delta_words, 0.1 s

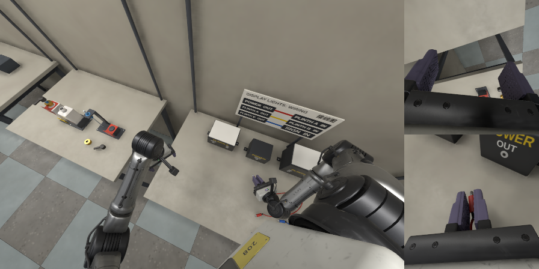R 290 812 123, -28 50 82, 95 0 32, 11. L -170 606 172, 0 100 0, -80 0 -60, 94. Base. Camera 1699, 0 90 43, 100 0 0

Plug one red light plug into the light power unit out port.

R down 3 away 19 cw 14 close 11 L right 0 B500500500
